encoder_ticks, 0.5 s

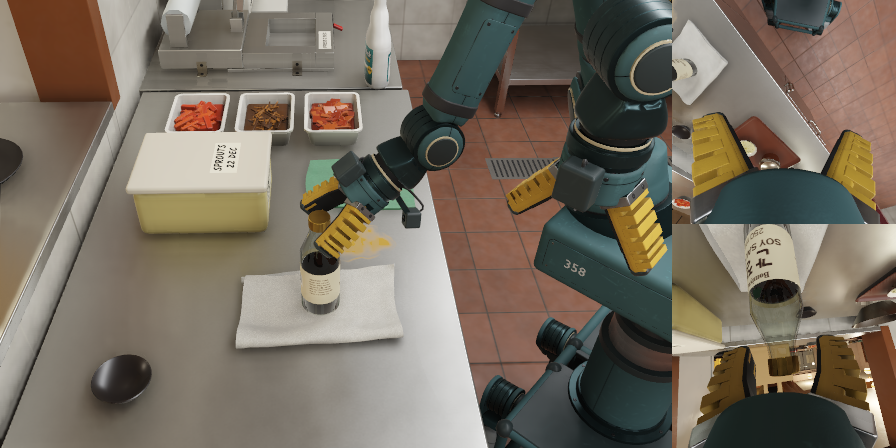R joints -35 24 -61 138 12 -31 -2, 488 -377 166, 68 -41 -61, 52 85 0, 62. L joints -38 26 -1 93 -16 74 43, 463 -46 335, 0 0 -100, 0 100 0, 87. Torso joints 111. Camera 965 105 752, -55 -52 -65, -69 73 0
1651,2326,1359,3623,2183,1694,2027,62,1616,2345,2036,3107,1865,2888,2541,87,111

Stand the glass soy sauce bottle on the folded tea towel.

1373,2186,1170,3708,2409,1690,1770,77,1615,2346,2036,3106,1865,2889,2542,87,111
